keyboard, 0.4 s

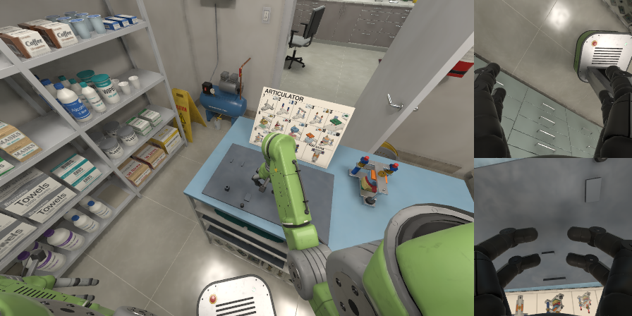R 130 608 355, 5 100 8, -86 0 51, 32, tips 19 -24 130, 18 24 130, -18 24 130, -18 -24 130. L -484 615 12, 0 100 0, 98 0 17, 126, tips 18 74 147, 18 -74 147, -18 -74 147, -18 74 147. Base. Head -10 50. Camera 701, 0 77 64, 100 0 0

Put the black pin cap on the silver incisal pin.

R> a86 f16 s19 q21
